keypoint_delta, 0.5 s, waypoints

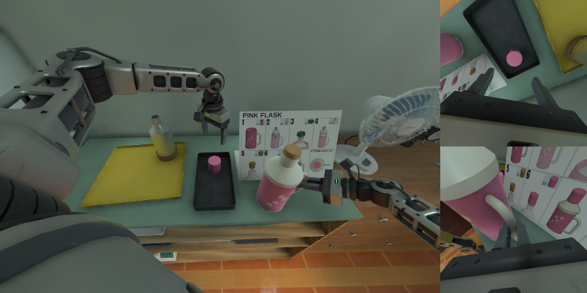R 294 463 305, -74 47 47, 54 0 84, 14. L -23 359 444, 1 100 0, -77 0 64, 80. Base. Head 28 43. Camera 564, 0 68 73, 100 0 0

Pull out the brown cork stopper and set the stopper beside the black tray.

R500501499508503512494503489 L573433450527499523469499476 B500500500 E499500
